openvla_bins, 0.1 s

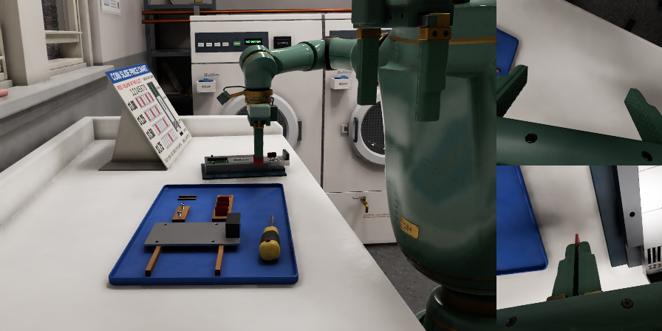R 26 -32 1248, 1 97 24, -6 -24 97, 2. L 151 -67 531, 1 97 25, 25 24 -94, 110. Base. Camera 355, -2 -97 -25

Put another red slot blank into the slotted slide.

134 124 142 129 127 128 7 128 128 128 128 128 128 255 128 128 128
